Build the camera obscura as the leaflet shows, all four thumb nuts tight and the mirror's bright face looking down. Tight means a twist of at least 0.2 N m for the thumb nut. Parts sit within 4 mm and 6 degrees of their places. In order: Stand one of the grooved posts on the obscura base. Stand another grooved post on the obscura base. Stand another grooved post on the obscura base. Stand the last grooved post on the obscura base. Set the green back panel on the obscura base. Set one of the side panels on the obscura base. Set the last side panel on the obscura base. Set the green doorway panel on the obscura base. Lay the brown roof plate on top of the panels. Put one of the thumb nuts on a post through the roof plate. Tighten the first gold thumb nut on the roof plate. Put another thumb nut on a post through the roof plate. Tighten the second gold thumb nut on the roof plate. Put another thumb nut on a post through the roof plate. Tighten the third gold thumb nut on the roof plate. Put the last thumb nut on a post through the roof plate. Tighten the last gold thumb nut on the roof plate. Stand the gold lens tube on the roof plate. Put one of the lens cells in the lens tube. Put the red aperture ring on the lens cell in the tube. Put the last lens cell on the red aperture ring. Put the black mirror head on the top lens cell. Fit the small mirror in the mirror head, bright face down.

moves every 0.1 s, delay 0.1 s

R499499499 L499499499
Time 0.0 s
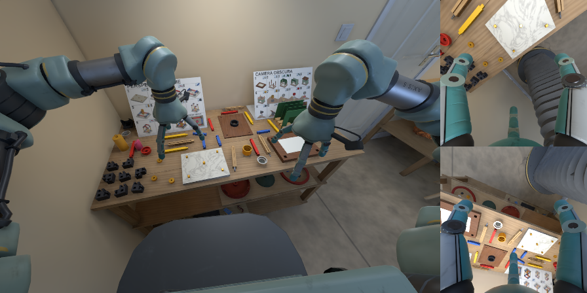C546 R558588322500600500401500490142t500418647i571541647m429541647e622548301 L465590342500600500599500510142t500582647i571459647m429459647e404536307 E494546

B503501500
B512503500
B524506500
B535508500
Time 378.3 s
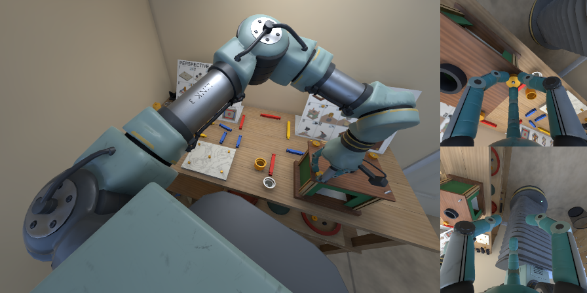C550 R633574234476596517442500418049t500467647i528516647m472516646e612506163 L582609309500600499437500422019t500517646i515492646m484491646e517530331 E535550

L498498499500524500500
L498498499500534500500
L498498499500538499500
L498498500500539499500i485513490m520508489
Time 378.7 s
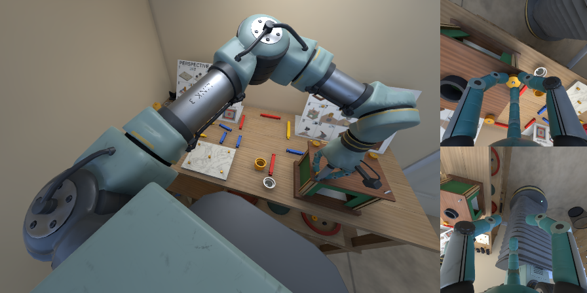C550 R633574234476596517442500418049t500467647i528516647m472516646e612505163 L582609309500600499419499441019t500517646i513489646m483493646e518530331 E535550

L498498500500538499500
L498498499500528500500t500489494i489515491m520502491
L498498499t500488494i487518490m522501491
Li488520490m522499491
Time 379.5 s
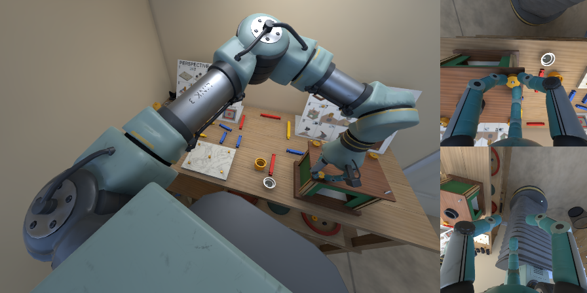C550 R633574234476596517442500418049t500467647i528516647m472516646e612506163 L582609309500600499403500477018t500516645i512486645m483497645e517529331 E535550

Lt500499500i499500500m500501500
Lt500501500i501499500m499499500
Lt500503500i503499500m498498500
Lt500504500i504499500m498497500
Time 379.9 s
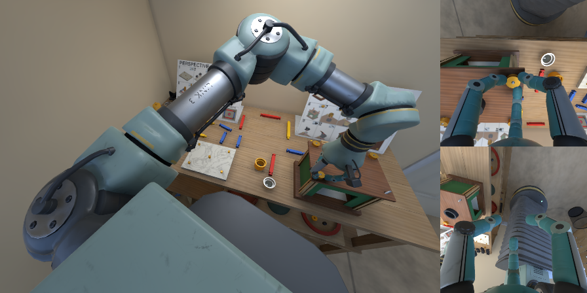C550 R633574234476596517442500418049t500467647i528516647m472516646e612506163 L582609309500600499403500477022t500517646i512484646m480497646e518529331 E535550

Lt500505500i506499500m498495500
Lt500505501i506501501m497494501
Li506502501m499493501
Lt500503501i504503501
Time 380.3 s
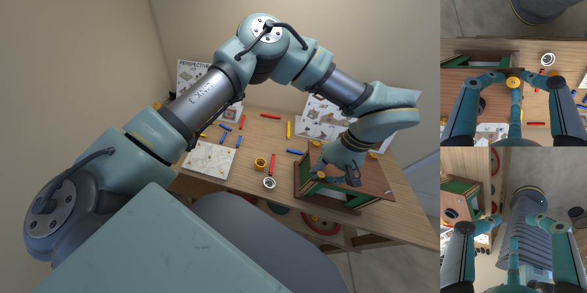C550 R633574234476596517442500418049t500467647i528516647m472516646e612506163 L582609309500600499403500478031t500523646i518485646m477492646e517529331 E535550

hold
L498495500t500501500
L499488500m500499500
L499477500
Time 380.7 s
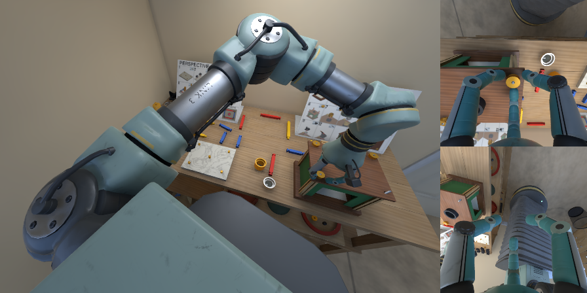C550 R633574234476596517442500418049t500467647i528516647m472516646e612506163 L582609309500600499403500478034t500525647i521487647m478488647e517529331 E535550

L500466500
L488465505500496499500
L468473516500488499500
L450486525500478499500t500502500i502499500m499499500
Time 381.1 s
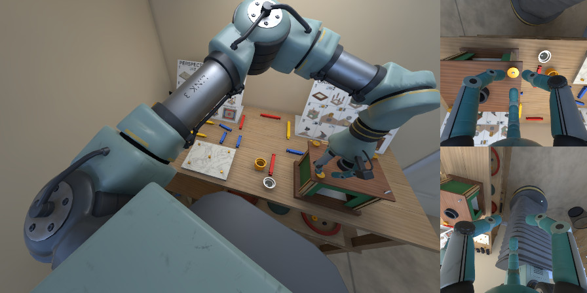C550 R633574234476596517442500418049t500467647i528516647m472516646e612506163 L581600310500600499403500476034t500525647i521487647m478487647e516524330 E535550

L445495530500469499500
L450501530499462498500
L458503528499459498500
L464505525498458498500
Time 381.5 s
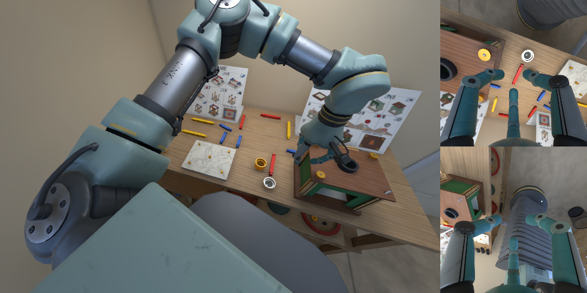C550 R633574234476596517443500418049t500467647i528516647m472516646e612505163 L565598319502600500417502445038t500527647i523486647m477487647e501520339 E535550

L468505522498458499500
L470506520498458499500
L471507519498457499500
L471508519498457499500
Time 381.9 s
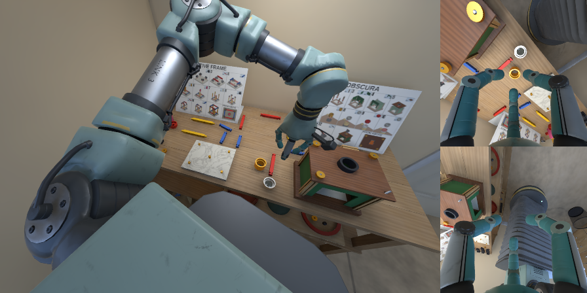C550 R633574234476596517442500418049t500467647i528516647m472516646e612506163 L555600326504600499451501413038t500527647i523486647m477487647e488521346 E535550

L472508519498457498500
L473507518498458498500
L473508517497458498500
L473508516497458499500
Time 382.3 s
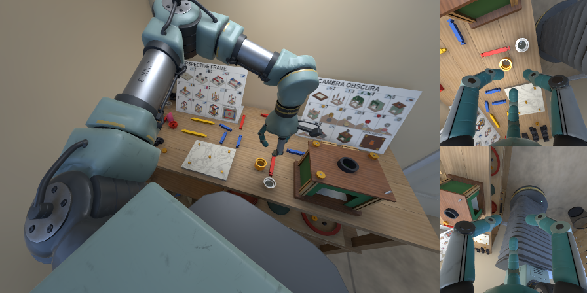C550 R633574234476596517442500418049t500467647i528516647m472516646e612506163 L546603333507600499497500400038t500527647i523486647m477487647e478524350 E535550

L474508516497457499500
L474508515497457499500
L473508515496457499500
L472509514496458499500
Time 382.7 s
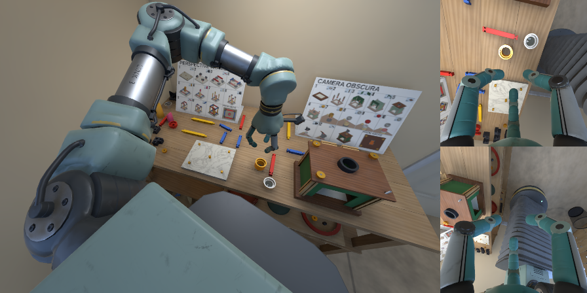C550 R633574234476596517442500418049t500467647i528516647m472516646e612506163 L538606338508600499543496410038t500527647i523486647m477487647e468527352 E535550

L471509514496458500500
L471509514496458500500
L470509513496458500500
L470509513496458500500
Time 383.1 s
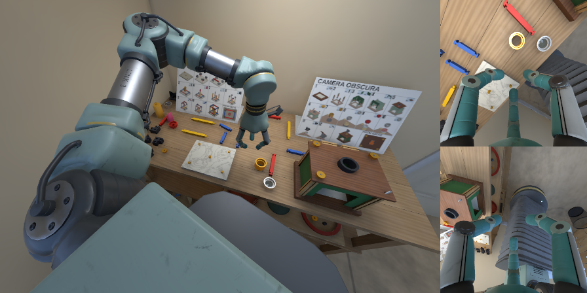C550 R633574234476596517442500418049t500467647i528516647m472516646e613506163 L530609343509600499580492440038t500527647i523486647m477487647e458532354 E535550

L469509512496458500500
L469509511496458500500
L468509511496458500500e468511498
L467510510496458501500e469510497
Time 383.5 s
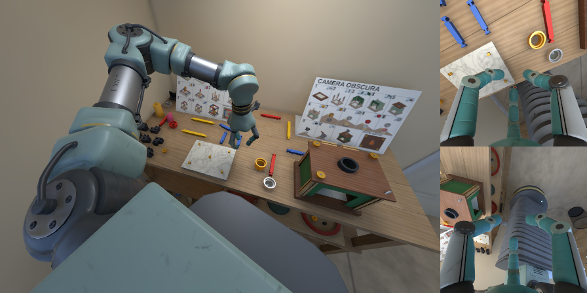C550 R633574234476596517442500418049t500467647i528516647m472516646e613506163 L520612347510599499598490483038t500527647i523486647m477487647e447536355 E535550

L465510511496458501500
L465511510496457501500
L464511510496457501500
L463511510496458501500
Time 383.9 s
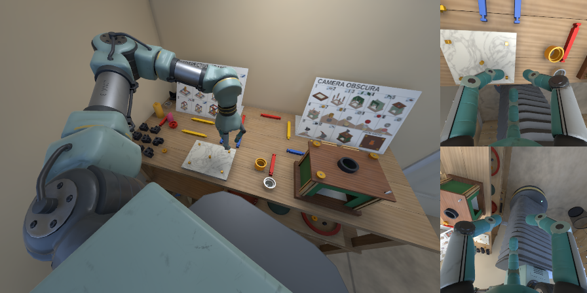C550 R633574234476596517442500418049t500467647i528516647m472516646e613506163 L509616350510600499595491531038t500527647i523486647m477487647e436540353 E535550

L462510511497458501500
L460511510497458502500
L459511509497458502500
L457511509496458502500
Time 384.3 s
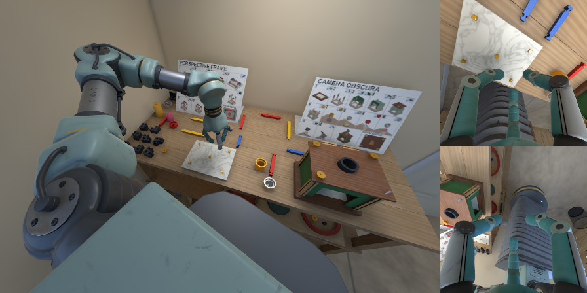C550 R633574234476596517442500418049t500467647i528516647m472516646e613506163 L499619353509600499574494567038t500527647i523486647m477487647e425545350 E535550

L456511509497458502500
L454511509497458502500
L453510510497458502500e464509479
L452510509497458502500
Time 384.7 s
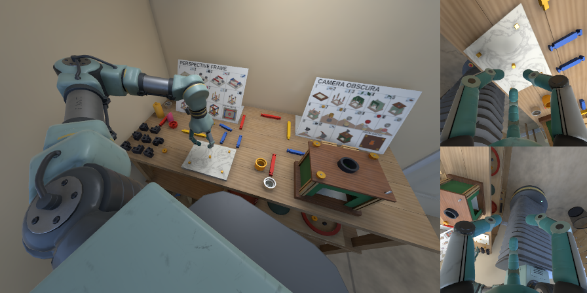C550 R633574234476596517442500418049t500467647i528516647m472516646e613506163 L483624357507600499530498595038t500527647i523486647m477487647e413550345 E535550

L451510509497458502500
L450511508498458502500
L450512507498458502500
L450513507498458503500
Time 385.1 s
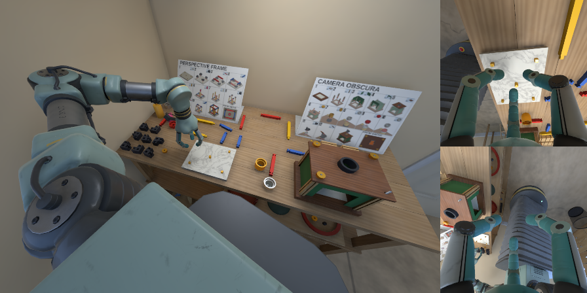C550 R633574234476596517442500418049t500467647i528516647m472516646e613506163 L469627360506600499489502599038t500527647i523486647m477487647e401553337 E535550

L450514507499458503500
L450513507499458503500
L449513506499457503500
L448513506499458502500
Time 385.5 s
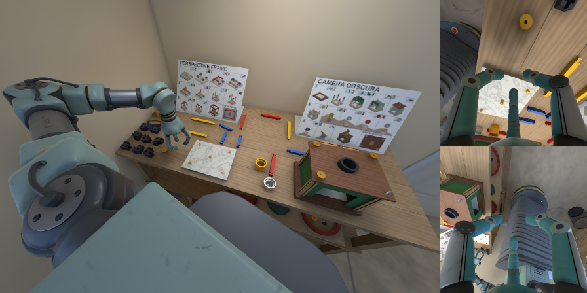C550 R633574234476596517442500418049t500467647i528516647m472516646e613506163 L451632362503600499440502580038t500527647i523486647m477487647e392557328 E535550

L447514506499458502500
L452515505500462502500
L461514504500469502500
L474512503500479502500e495504491
